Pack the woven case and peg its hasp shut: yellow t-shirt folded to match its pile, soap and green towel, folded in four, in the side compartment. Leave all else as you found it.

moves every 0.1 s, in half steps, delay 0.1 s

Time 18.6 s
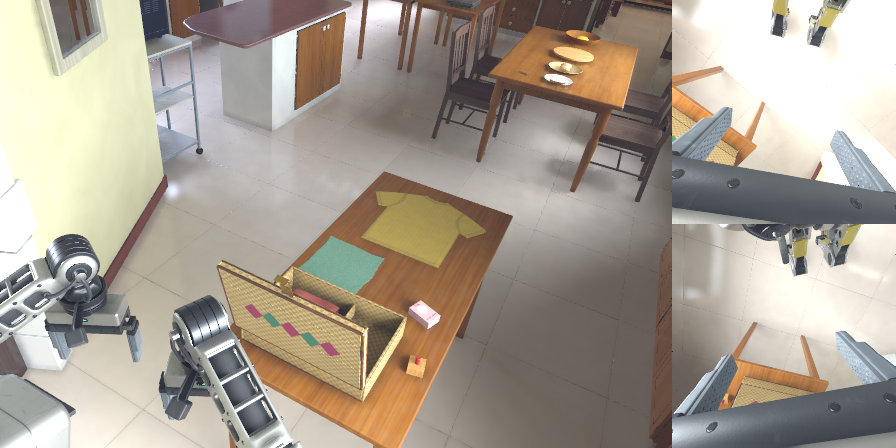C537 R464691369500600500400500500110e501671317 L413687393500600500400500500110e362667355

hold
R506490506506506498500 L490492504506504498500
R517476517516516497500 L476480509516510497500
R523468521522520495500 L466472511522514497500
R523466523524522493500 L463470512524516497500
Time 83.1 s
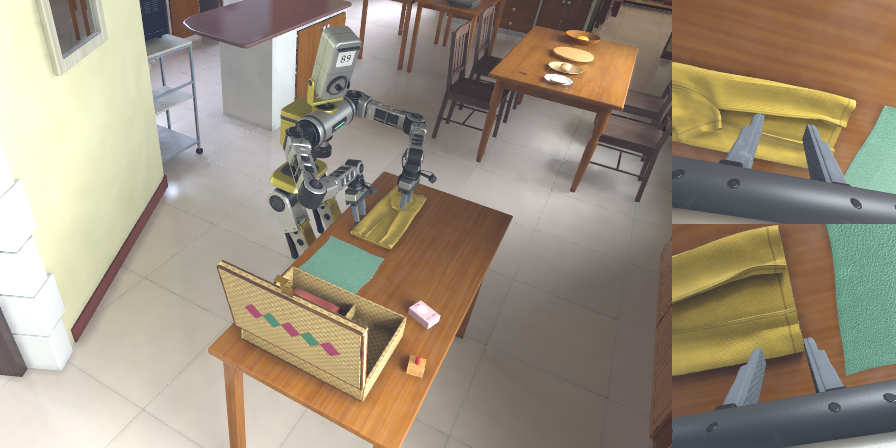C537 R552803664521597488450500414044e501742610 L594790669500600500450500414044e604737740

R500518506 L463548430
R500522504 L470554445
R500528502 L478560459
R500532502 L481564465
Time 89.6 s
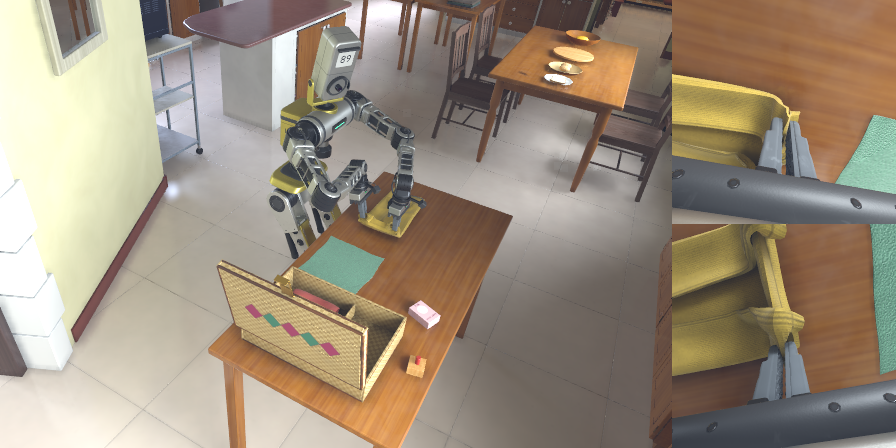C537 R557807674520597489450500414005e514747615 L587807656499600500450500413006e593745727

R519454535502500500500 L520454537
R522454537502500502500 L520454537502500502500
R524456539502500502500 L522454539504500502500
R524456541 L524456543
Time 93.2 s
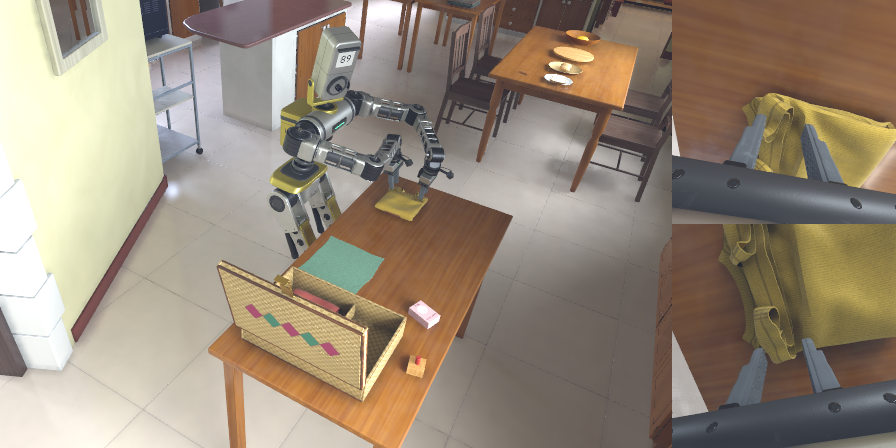C537 R594809737516599499450507414040e557750672 L624809720494599511450506414040e614744785

hold
hold
hold
hold
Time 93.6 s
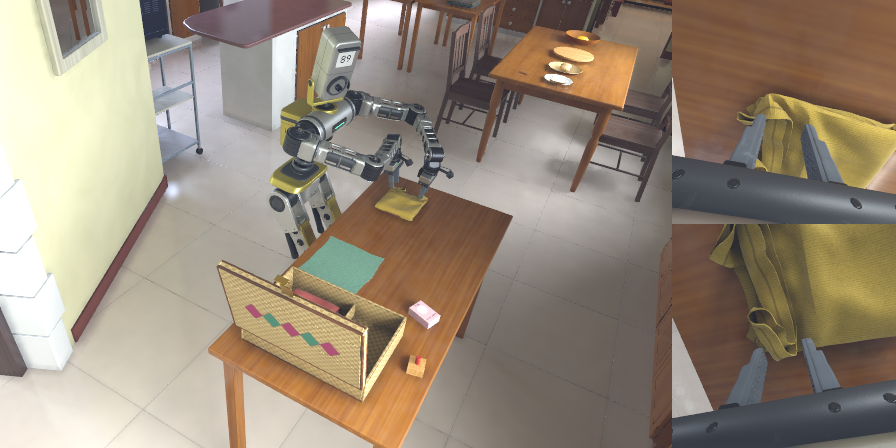C537 R595809738516599500450508414040e556750672 L625809721495599512450508414040e614744785

hold
R504502506504500498500 L504502508504500498500
R507504514508500494500 L509506514508500496500
R509504516510500494500 L511506517510500494500
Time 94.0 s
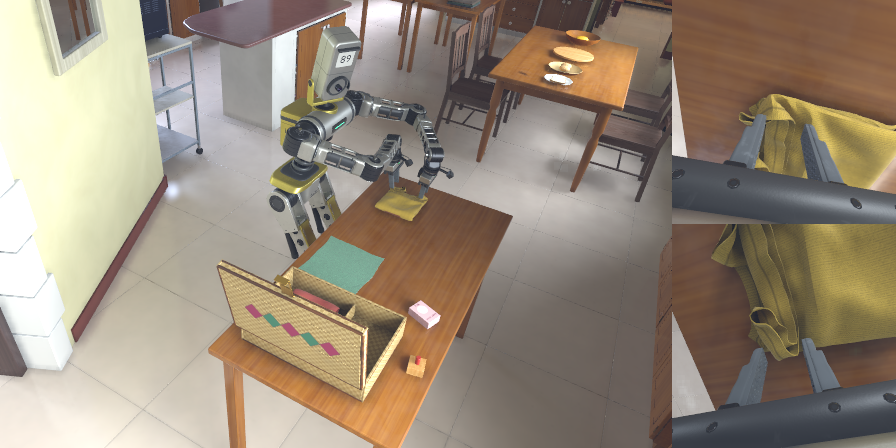C537 R595809739517598502450511414040e556750672 L625809722496599514450511414040e614744785

R507506516508500494500 L509506516510500494500
R509506516508500494500 L507506514510500494500
R509506518510500494500 L509506514508500494500
R511504519510500494500 L511506519510500494500
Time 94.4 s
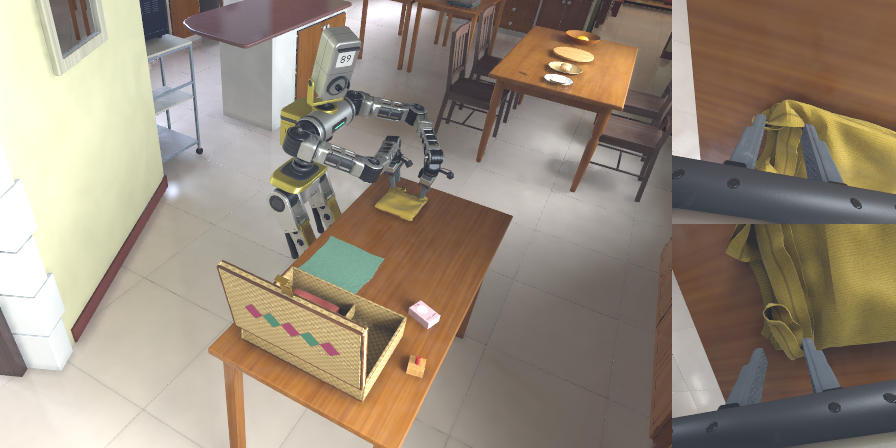C537 R597810743521597509451519415040e556752672 L627810726500598522451519415040e614744784

R513504521510500494500 L513504523510500494500
R513504521512500495500 L513502521510500494500
R513504521512500493500 L513502523512500493500
R513504521510500492500 L511504521512500493500
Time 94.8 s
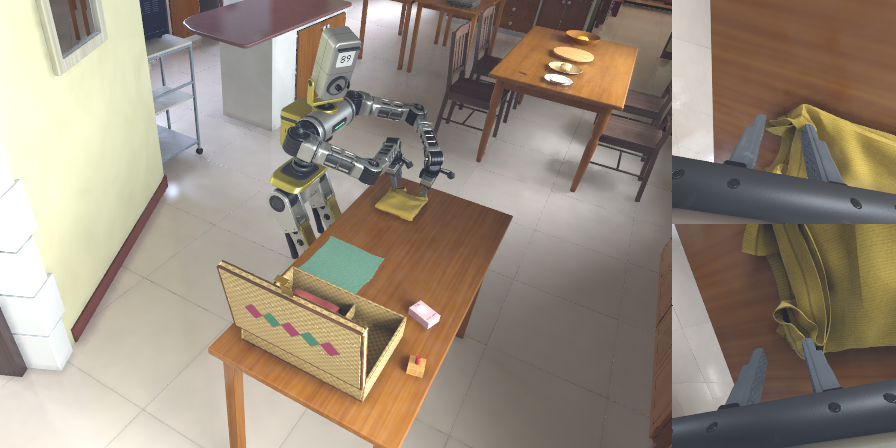C537 R600811747526595517452528417040e555754673 L630811730505596529452528417040e614743784

R511504522510500494500 L511504521510500494500
R511502522512500495500 L513502523510500494500
R511502521510500492500 L511502521510500494500
R507502512506500496500 L505502512506500496500
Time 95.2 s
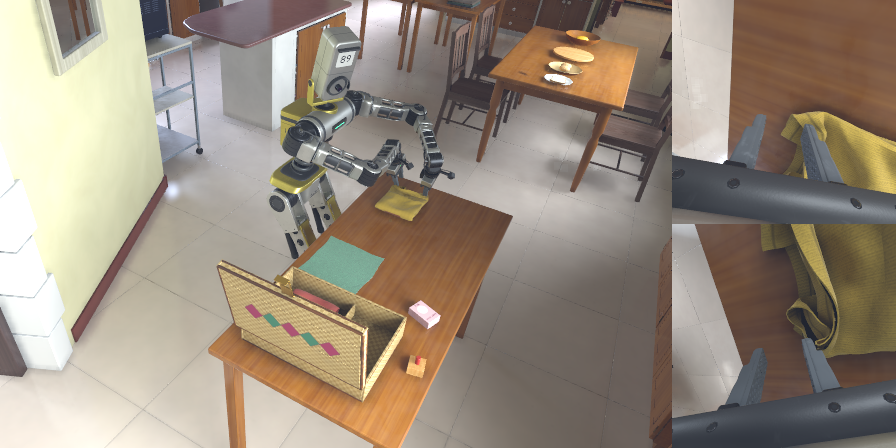C537 R602812752530592525453537420040e555757674 L633812735509592537453537420040e614743783

hold
hold
L500500500
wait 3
R500484500 L500484500
R502468500 L500468500
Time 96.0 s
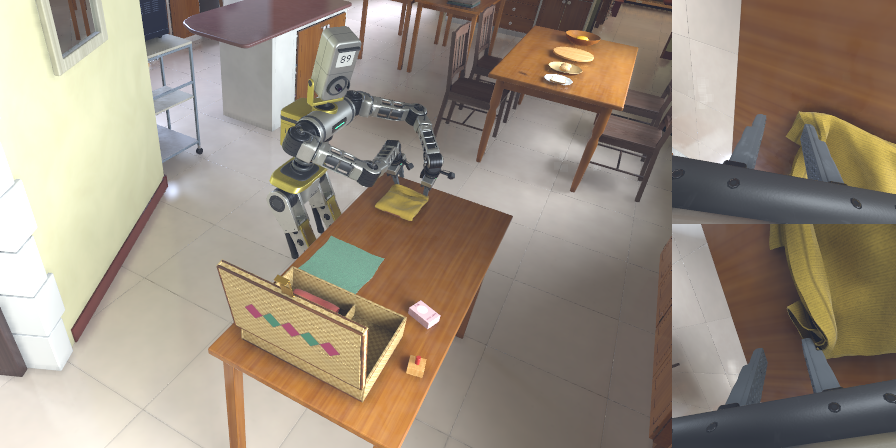C537 R603812753531591526454539420040e554757674 L633812736510592538454539420040e614743783

R502462502 L500460500
R502464502 L500462502
R502464502 L500462502
R498466498 L498462498
